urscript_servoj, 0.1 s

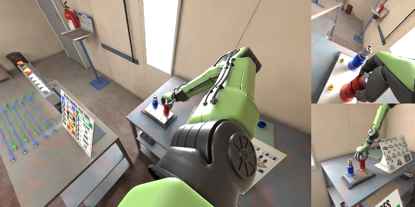R joints -55 92 96 -17 106, 361 -527 973, -1 -1 -100, 95 -30 0, 38, tips 13 19 124, 24 71 125, 6 73 125, -10 42 56. Torso joints 877. Base. Head -52 50. Camera 96 -60 1628, 40 -51 -77, -79 -61 0
servoj([-0.9614, 1.6042, 1.6756, -0.2924, 1.8433])
rq_move(154)
set_thumb([0.013, 0.019, 0.124])
set_index([0.024, 0.071, 0.125])
set_middle([0.006, 0.073, 0.125])
set_ring([-0.010, 0.042, 0.056])
set_torso([0.877])
set_base([0.000, 0.000, 0.0000])
set_head([-0.9089, 0.8729])

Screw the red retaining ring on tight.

servoj([-0.9941, 1.6434, 1.7200, -0.4127, 2.0050])
rq_move(193)
set_thumb([0.017, 0.032, 0.122])
set_index([0.023, 0.068, 0.124])
set_middle([0.006, 0.069, 0.124])
set_ring([-0.010, 0.043, 0.056])
set_torso([0.876])
set_base([0.000, 0.000, 0.0004])
